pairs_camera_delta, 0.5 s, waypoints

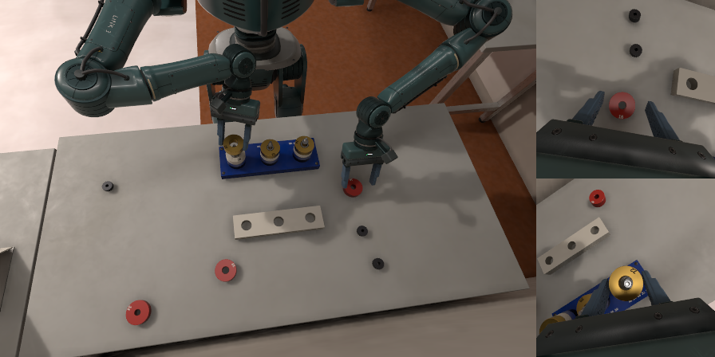R -92 -96 747, -13 79 60, -97 -21 7, 56. L 256 9 794, 3 80 60, -99 10 -9, 72. Base. Camera 787, 3 -39 -92

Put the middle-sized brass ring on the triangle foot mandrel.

R: position x=-1 y=+9 z=+22 rotation rx=+0.2 ry=+0.2 rz=-0.3 grip=-12 | L: position x=+0 y=+0 z=+0 | base forward=+0 left=+0 turn_left=+0.0
